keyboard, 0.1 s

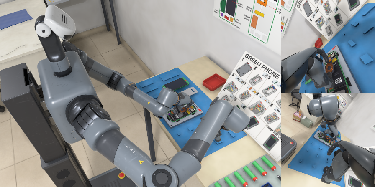R 204 871 645, -1 100 0, -27 0 96, 23, tips 17 19 108, 26 74 109, 6 44 75, -13 40 66. L 108 947 860, -11 97 22, -81 5 -59, 19, tips 17 -21 108, 26 -70 109, 6 -44 66, -13 -42 59. Base. Camera 981, -7 69 72, 99 11 0

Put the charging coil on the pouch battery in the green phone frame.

L> d2 s2 x15
